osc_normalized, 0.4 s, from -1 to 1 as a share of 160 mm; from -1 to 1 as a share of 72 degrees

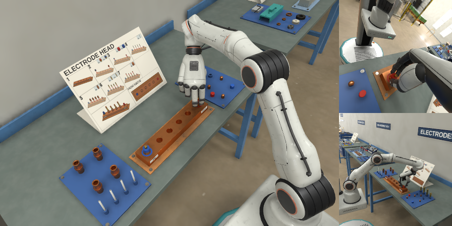R 583 -119 62, 0 0 -100, -68 73 0, 16, tips 21 47 176, 33 84 177, 9 85 178, -14 61 79, -31 59 72. Base. Camera 46 449 826, 54 -41 -73, -66 -75 -7

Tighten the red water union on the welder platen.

[-0.001, -0.004, 0.001, 0.000, 0.002, 0.014, 0.76, -0.010, -0.110, 0.032, 0.008, 0.046, 0.013, 0.002, 0.058, 0.021, 0.000, 0.000, 0.000, 0.000, 0.000, 0.000, 0.000, 0.000, 0.000]
